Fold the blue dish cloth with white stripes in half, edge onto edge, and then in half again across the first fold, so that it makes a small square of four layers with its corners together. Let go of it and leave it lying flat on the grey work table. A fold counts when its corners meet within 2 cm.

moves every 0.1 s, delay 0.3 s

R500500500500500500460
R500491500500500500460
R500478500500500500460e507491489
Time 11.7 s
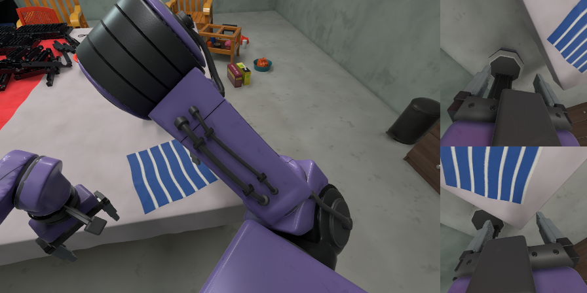C547 R489630361500600500557500582094e483521296 L430618289500600500557500582094e410534213

R500468500500500500468e511486485
R500466499e514485486
R500474499e512488490
R500486500
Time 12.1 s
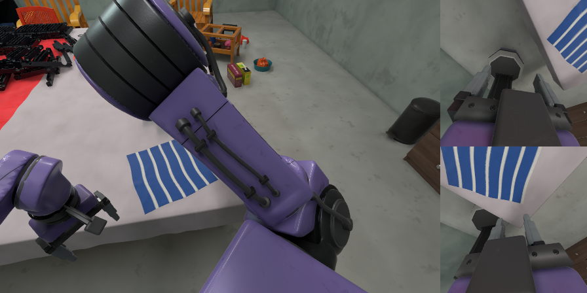C547 R489624361500600500557500582022e485519293 L430618289500600500557500582094e410534213

hold
hold
hold
hold
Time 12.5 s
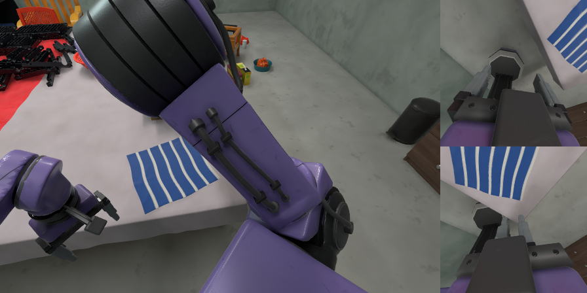C547 R489617361500600500557500582022e488516291 L430618290500600500557500582094e410534213

hold
R499502500500498501500
R496504502500495503500
R492507503501492506500
R487509504502489509500
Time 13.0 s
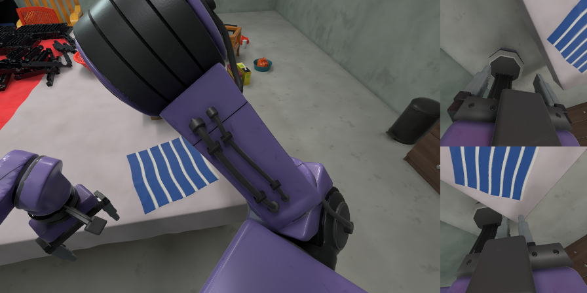C547 R489617361500600500557500582022e488516291 L430618290500600500557500582094e410534213

R483511504503486511500
R479513505504483513500
R475514506505480515500e522494525
R471513507507478516500
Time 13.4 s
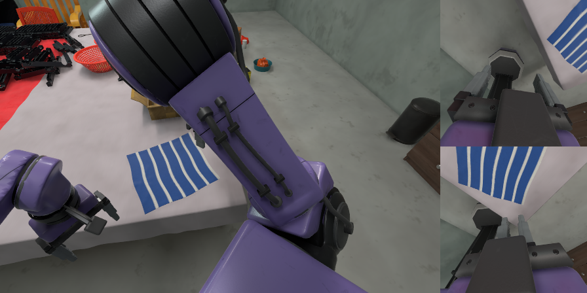C547 R485620362490600501546503589022e492514296 L430618290500600500557500582094e410534213

R467512507510477517500
R463510507514477518500e538496534
R459508506517477518500e542499536
R455505505520478517500e544504538
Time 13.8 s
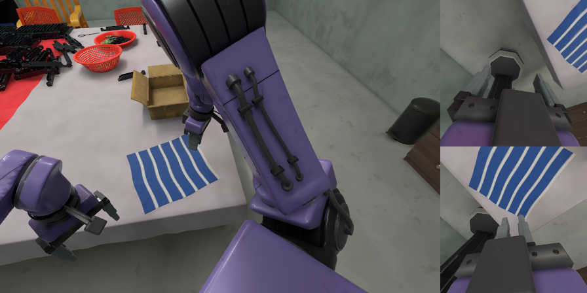C547 R475625364472596503521503598022e501512305 L430618290500600500557500582094e410534213

R453503503521480513500
R453501500522482509500
R456499495521485504500
R461495491519487499500e536522535
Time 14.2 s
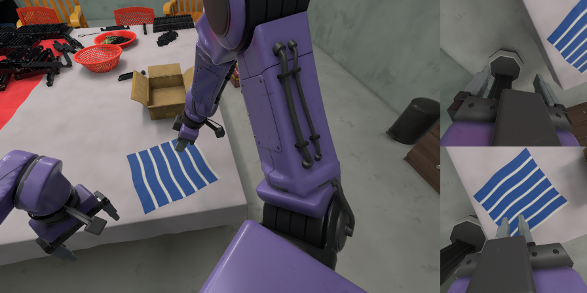C547 R460628366451586513495482598022e514513318 L430618290500600500557500582094e410534213

R467491487516489495500e530524530
R473489482513490492500e528527529
R480487477508491490500e528532529
R487486473502494489500e526535528
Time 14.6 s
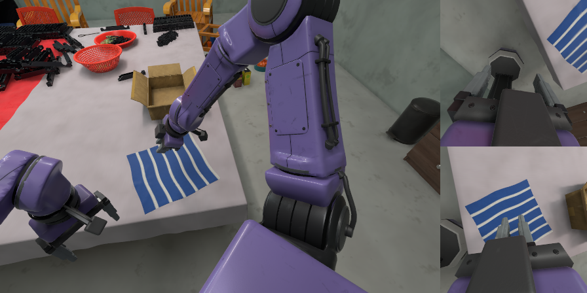C547 R447628364446581523481462590022e526520330 L430618289500600500557500582094e410534213

R495486470495499490500e525540528
R503486469488506491500e525546527
R510486473482515494500e526551525
R518488481478524495500e527554521
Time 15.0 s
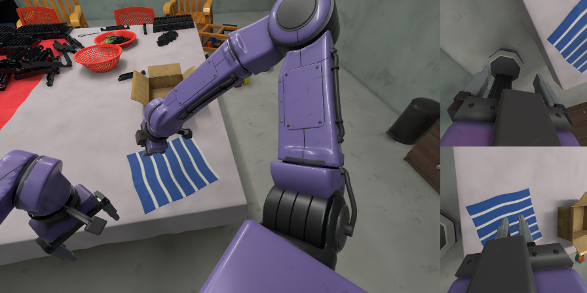C547 R440623356454585525468458585022e536532340 L430618290500600500557500582094e410534213

R525489491477532497500e529553515
R533490502478537497500e531552509
R539490511480540496500e534547503
R546490519483540496500e535542497
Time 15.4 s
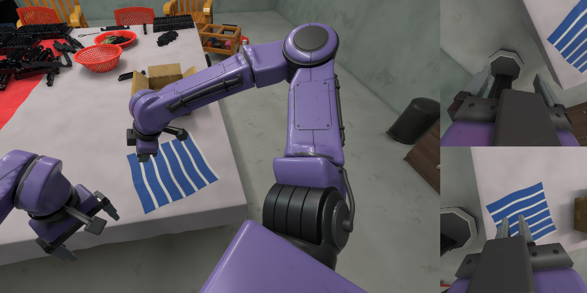C547 R444618347465593513483480596022e546550348 L430618290500600500557500582094e410534213

R550490524486539495500e534535493
R553491527490538494500e534528489
R555492527492536494500
R554492526495533494500
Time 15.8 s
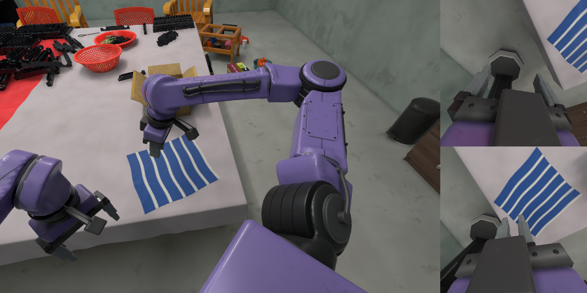C547 R458614351472596506529503596022e559566348 L430618290500600500557500582094e410534213

R552492524497530494500e527513485 Le500500501
R548493521498526494500e523508486
R543494518499523494500e519504488
R535494514500519495500e515503490
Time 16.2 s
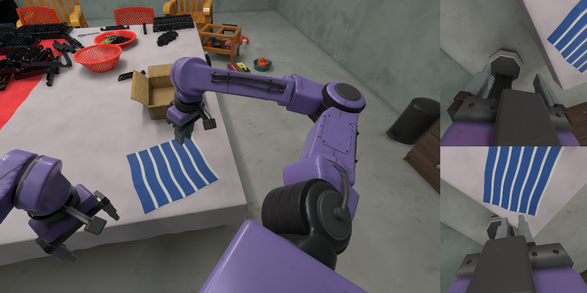C547 R477611361480598506565508575022e570573342 L430617290500600500557500582094e410534213

R527495511501515496500e511502492
R519497507501510497500e508500494
R510499504
R504500501500502499500
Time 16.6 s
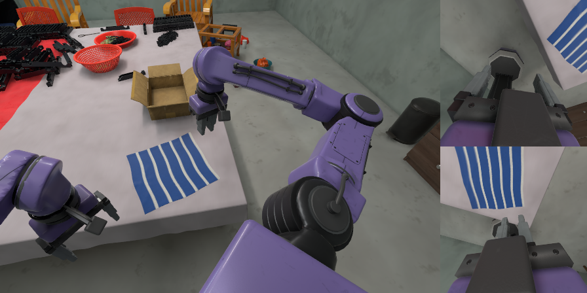C547 R491608367488599510583505555022e576575338 L430618290500600500557500582094e410534213

hold
hold
hold
R500501500 L501498507502502503493
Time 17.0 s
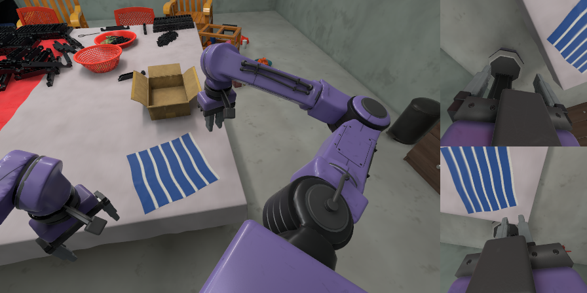C547 R495608368491599511587503550022e577575337 L430618290500600500557500582094e410534213

R500502500 L502497516504505506481
R500503500 L504496527507509509500
R501504500 L505495534509511511488
R501504500 L506494537511512512500
R500504500 L505493538512512513488
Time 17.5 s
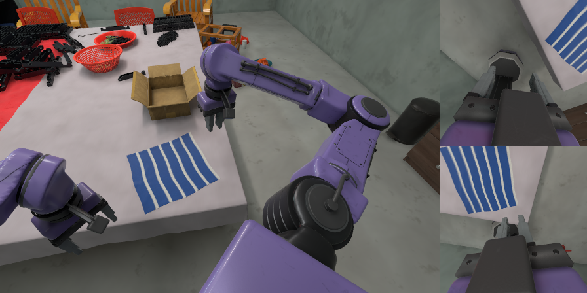C547 R495608369491599511587503550022e578575337 L431617294494600504561500579075e412534216

R500504499 L506493538513512512500
R500504499 L505493538513512512488
R500505500 L505494538514512511500
R500505500 L505494538514512511488
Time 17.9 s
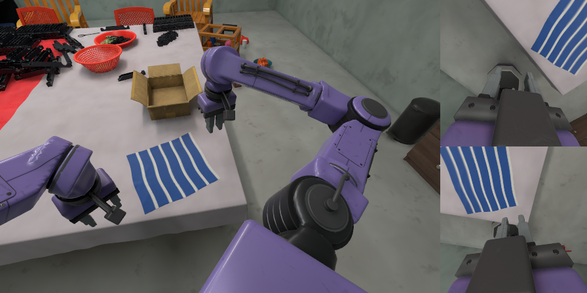C547 R495610368491599511587503550022e578575337 L433615307481596519572500569051e418533222

R500505500500501499500 L506494538514512510500e514500511
R500504499 L506494536514512509495
R500503500 L505495531513510507500
R500502500 L504496523510508505500
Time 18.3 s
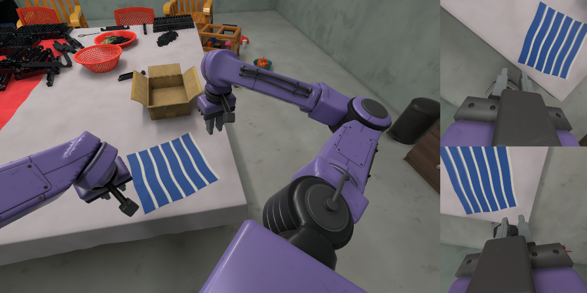C547 R495612368491599511587503549022e578576336 L435613321473589537581501558027e423533227

L502498513506505503500
hold
hold
hold
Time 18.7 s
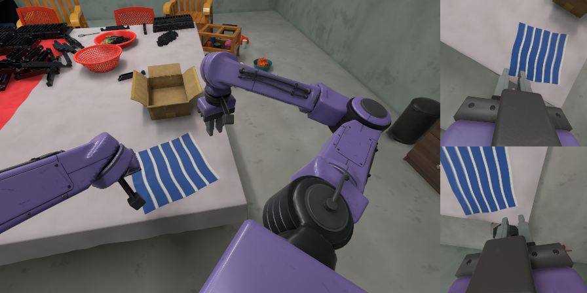C547 R495613368492599511587502549022e578575336 L436612329471582550587500550022e425534229

hold
R500503499e500503500 L499502500e501502500
R500508499e500508500 L500508500e501507500
R500515500e500515500 L500515500e501515500
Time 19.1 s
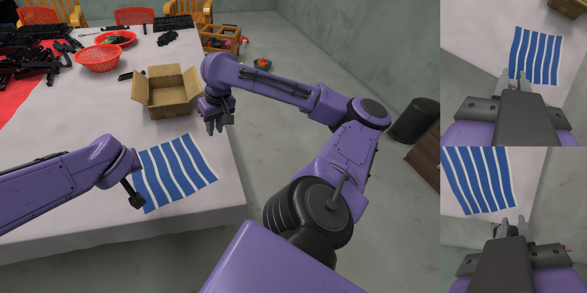C547 R495613368492599511587502549022e578575337 L436612330471581551587500549022e425534229

R499521500e500522500 L500521500e500521500
R499527500e501525499 L500527500e500525501
R499529500e501525499 L500529500e500526502
R500528500e501524499 L500528499e500526501
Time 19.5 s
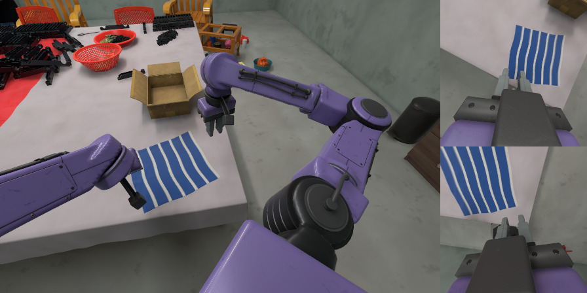C547 R495613368492599511587502549022e578575337 L436612330471581551587500549022e426534230

R501527500e501525499 L500527499e500526501
R500525500e501525499 L500525499e500525500
R500525499e501525499 L500525500e500525500
R500523500e500525500 L500524500e500525500
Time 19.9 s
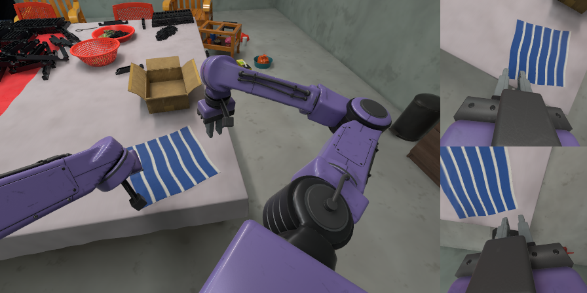C547 R495614368492599511587502549022e578576336 L436613330471581551587500549022e426534230

R500524500e500526500 L500524500e500525500
R500525500e500525500 L500525500e500525500
R500525500e500525500 L500524500e500525500
R500524500e501525500 L500524500e500525500
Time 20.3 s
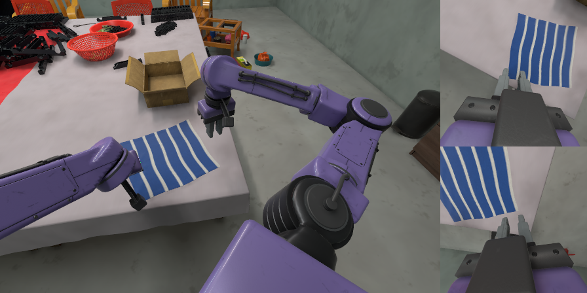C547 R495614368492599511587502549022e578576336 L436613330471581551587500549022e426534230

R500524500e500525500 L500524499e500525500
R500525499e501525500 L500525499e500525500
R500525499e501525500 L500525500e500525500
R500524500e500525500 L500524500e500525500
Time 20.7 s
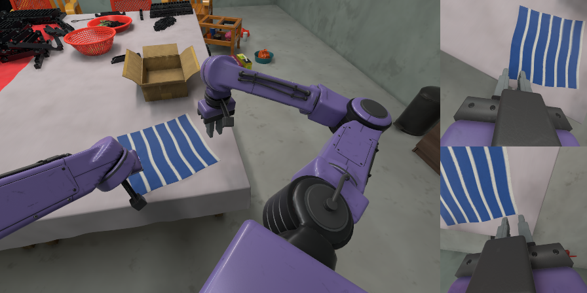C547 R495614368492599511587502549022e578576336 L436613330471581551587500549022e426534230

R500524500e500525500 L500524500e500525500
R500523500e500525500 L500524500e500525500
R500521500e500525500 L500520500e501523499
R500515500e499520500 L500515500e501518498
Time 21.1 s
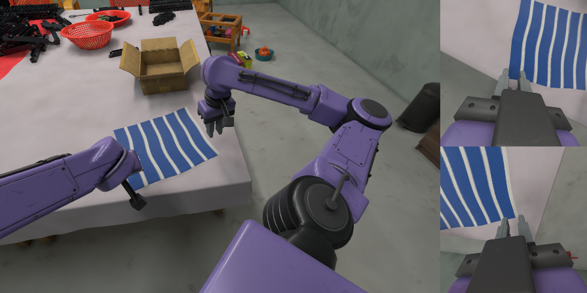C547 R495614368492599511587502549022e578575336 L436613330471581551587500549022e426533230

Re500512500 Le500511499
hold
hold
hold
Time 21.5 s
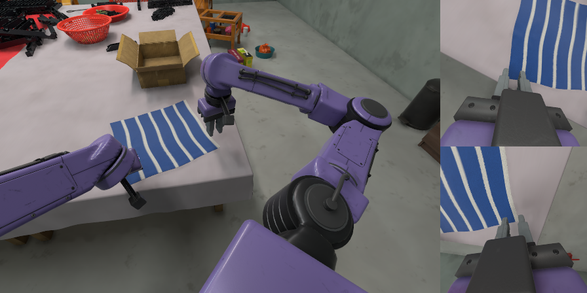C547 R496613368492599511587502549022e578575336 L436611330471581551587500549022e426533229

hold
R499510499 L496510503
R499519499500499501500 L493519506
R499526499 L492526508
R500527500 L494526507
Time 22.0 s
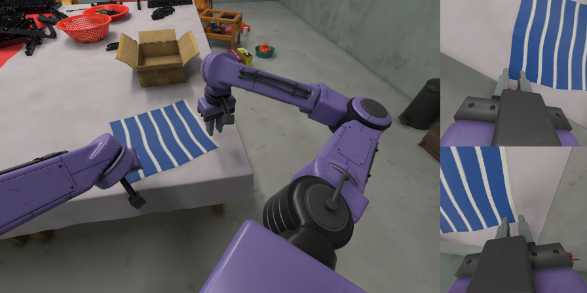C547 R495614368491599511587502549022e578576337 L435613331471581551587500549022e425534230

R500522499 L497522504
R500516499 L499516501
R500509499 L500510499
L500504499
